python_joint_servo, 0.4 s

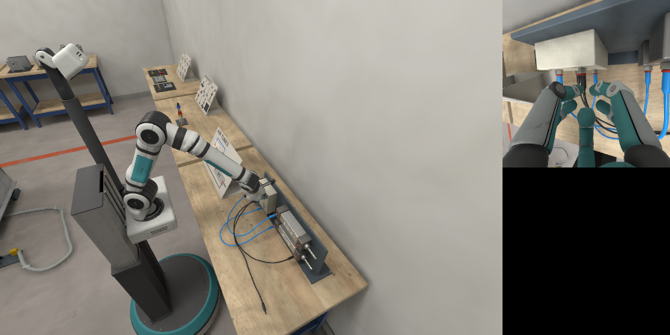R joints 26 18 114 40 45 97, 571 -119 212, 34 33 -88, -79 -42 -46, 28, tips 0 -22 148, 21 -7 147, 15 19 142, 12 -17 93, -21 -9 142. Torso joints 737. Base. Camera 198 -819 1090, 33 68 -65, 90 -43 1
arm.servo_j([0.447, 0.315, 1.995, 0.690, 0.781, 1.686])
arm.gripper.move(0.028)
arm.move_thumb(0.000, -0.022, 0.148)
arm.move_index(0.021, -0.007, 0.147)
arm.move_middle(0.015, 0.019, 0.142)
arm.move_ring(0.012, -0.017, 0.093)
arm.move_little(-0.021, -0.009, 0.142)
torso.move(0.737)
base.move(0.000, 0.000, 0.000)

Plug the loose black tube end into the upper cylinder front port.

arm.servo_j([0.596, 0.241, 2.169, 1.016, 0.694, 1.448])
arm.gripper.move(0.026)
arm.move_thumb(0.000, -0.023, 0.147)
arm.move_index(0.021, -0.007, 0.146)
arm.move_middle(0.012, 0.016, 0.146)
arm.move_little(-0.019, -0.007, 0.146)
